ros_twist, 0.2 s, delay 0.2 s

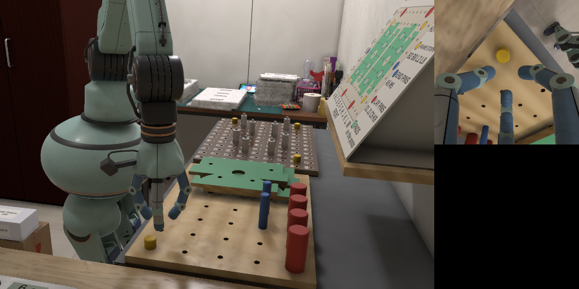R 288 -447 954, 0 1 -100, -26 97 1, 35, tips 0 -26 146, 22 13 146, -22 13 146. Base. Camera 500 -1054 1311, -17 93 -32, 98 19 3

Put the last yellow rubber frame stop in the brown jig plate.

twist: {linear: {x: -0.010, y: -0.016, z: -0.032}, angular: {x: 0.00, y: 0.00, z: 0.00}}
gripper: {position: 0.035}
thumb: {thumb_x: 0.000, thumb_y: 0.000, thumb_z: 0.000}
index: {index_x: 0.000, index_y: 0.000, index_z: 0.000}
middle: {middle_x: 0.000, middle_y: 0.000, middle_z: 0.000}
cmd_vel: {linear: {x: 0.000, y: 0.000}, angular: {z: 0.00}}
